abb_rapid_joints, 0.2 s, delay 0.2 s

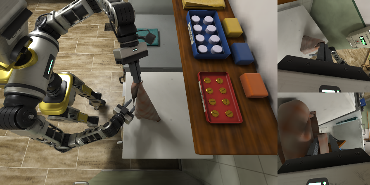R joints 6 17 -7 112 64 -60 138, 473 -91 967, 54 76 -36, -81 58 1, 35. L joints 111 15 -80 75 -68 67 -161, 497 -92 1279, 21 -65 -73, -75 -59 31, 2. Torso joints 467. Camera 498 -315 1701, 1 37 -93, 100 0 1
T_ROB_R: MoveAbsJ [5.6,17.4,-7.1,112.4,63.9,-60.2,137.7], vmax, fine, tool0;
T_ROB_R: g_MoveTo 35.0;
T_ROB_L: MoveAbsJ [111.1,14.9,-80.1,75.0,-67.6,66.6,-160.8], vmax, fine, tool0;
T_ROB_L: g_MoveTo 2.0;
Set_torso [466.9];

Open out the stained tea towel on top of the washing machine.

T_ROB_R: g_MoveTo 29.0;
T_ROB_L: MoveAbsJ [111.1,14.9,-80.1,75.0,-67.6,66.6,-160.9], vmax, fine, tool0;
T_ROB_L: g_MoveTo 0.0;
